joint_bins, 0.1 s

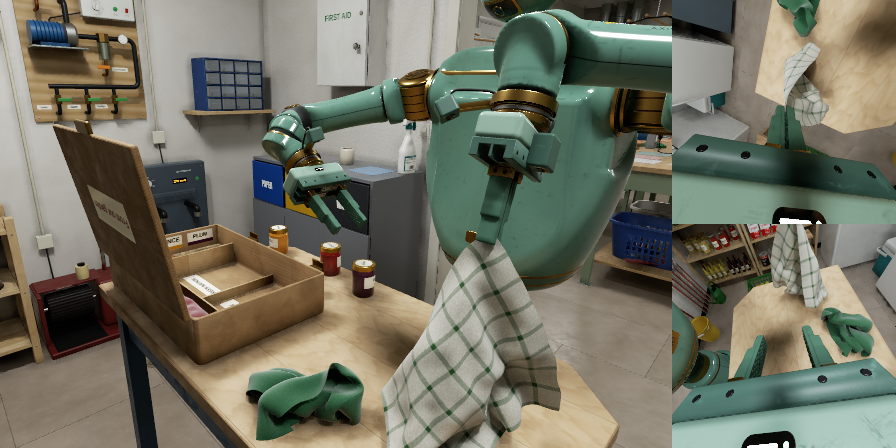R joints 72 54 -77 110 131 -55 -38, 436 -93 224, 1 82 -57, 100 -1 0, 50. L joints 99 45 -86 114 112 -110 19, 491 190 288, 35 3 -94, -93 -8 -35, 2. Torso joints 389. Base. Camera 928 405 438, -65 -70 -30, -73 68 1

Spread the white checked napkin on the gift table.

128 128 128 128 128 128 128 116 136 125 127 123 145 122 129 0 128 128 128 128
